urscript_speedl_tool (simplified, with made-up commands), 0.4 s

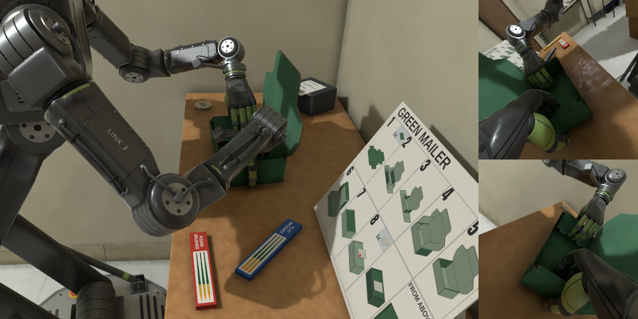R 36 606 921, 0 100 4, -14 -4 99, 50, tips 15 9 124, 21 71 124, 4 77 125, -12 72 122, -27 73 109. L -2 583 1112, 2 100 -7, -23 7 97, 55, tips 15 -17 124, 21 -87 125, 4 -87 126, -12 -84 122, -27 -77 109. Base. Camera 1422, 1 52 85, 100 -2 0

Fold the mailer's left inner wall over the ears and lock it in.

right: speedl(in_tool([0.000, 0.000, 0.000, 0.00, 0.00, 0.00]), a=5)
right: rq_move(129)
right: set_thumb([0.000, 0.000, 0.000])
right: set_index([0.000, 0.000, 0.000])
right: set_middle([0.000, 0.000, 0.000])
right: set_ring([0.000, 0.000, 0.000])
right: set_little([0.000, 0.000, 0.000])
left: speedl(in_tool([0.002, 0.003, 0.020, -0.02, -0.01, 0.00]), a=5)
left: rq_move(121)
left: set_thumb([0.001, -0.010, 0.000])
left: set_index([0.000, 0.000, 0.000])
left: set_middle([0.000, 0.000, 0.000])
left: set_ring([0.000, 0.000, 0.000])
left: set_little([0.000, -0.002, 0.000])
set_base([0.000, 0.000, 0.000])
